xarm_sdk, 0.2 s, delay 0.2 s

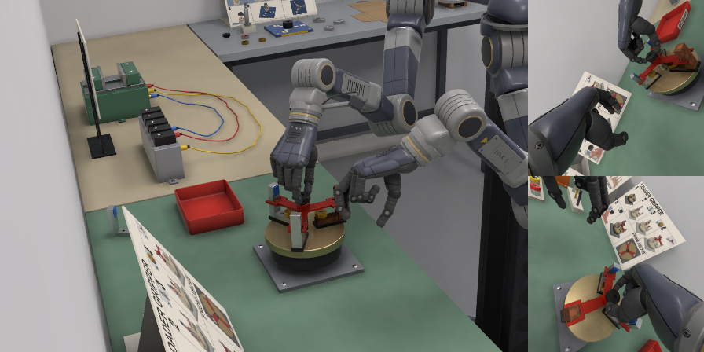R 516 171 1006, 0 0 -100, 70 71 0, 14, tips 17 27 124, 15 67 125, 6 44 71, -9 40 64, -21 40 57. L 469 360 1043, 33 13 -94, -83 51 -22, 46, tips 15 -16 124, 24 -77 125, 6 -77 125, -10 -40 66, -22 -39 60. Base. Camera 921 1373 1673, -24 -87 -44, -95 30 -8
right.set_servo_cartesian([516.3, 170.9, 1006.3, 180.0, -0.1, 135.4])
right.set_gripper_position(120)
right.move_thumb(16.7, 27.1, 123.6)
right.move_index(15.3, 67.5, 124.9)
right.move_middle(6.5, 43.8, 71.0)
right.move_ring(-9.5, 40.1, 64.3)
right.move_little(-21.4, 39.7, 57.1)
left.set_servo_cartesian([469.5, 360.0, 1043.1, -166.7, 15.9, -117.9])
left.set_gripper_position(404)
left.move_thumb(15.0, -16.3, 124.4)
left.move_index(23.9, -77.2, 125.2)
left.move_middle(5.8, -76.8, 125.3)
left.move_ring(-9.9, -40.3, 66.1)
left.move_little(-21.5, -39.3, 59.6)
base.move(0.0, 0.0, 0.0)

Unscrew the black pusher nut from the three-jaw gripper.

right.set_servo_cartesian([516.4, 171.0, 1006.4, 180.0, -0.1, 135.3])
right.set_gripper_position(0)
right.move_thumb(9.8, 42.0, 120.7)
right.move_index(20.9, 52.2, 121.3)
right.move_middle(6.5, 44.0, 70.7)
right.move_ring(-9.5, 40.1, 64.6)
right.move_little(-21.2, 39.7, 57.1)
left.set_gripper_position(407)
left.move_thumb(15.0, -16.1, 124.4)
left.move_index(23.8, -77.0, 125.3)
left.move_middle(5.8, -76.4, 124.9)
left.move_ring(-9.9, -40.6, 66.1)
left.move_little(-21.0, -39.2, 59.4)
